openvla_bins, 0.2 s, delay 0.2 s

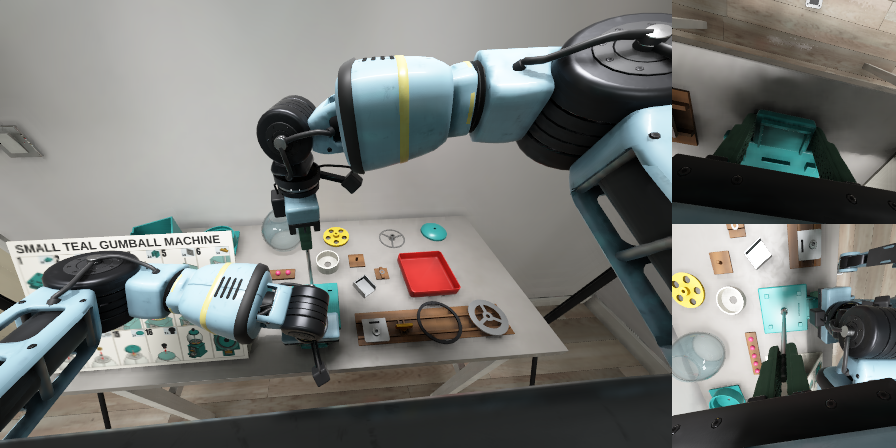R -58 32 432, 0 74 67, 21 66 -72, 8. L -51 274 534, -1 62 79, -100 4 -5, 64. Base. Camera 577, 0 -74 -67

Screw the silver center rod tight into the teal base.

128 128 128 128 128 128 1 128 128 128 128 128 128 116 128 128 128
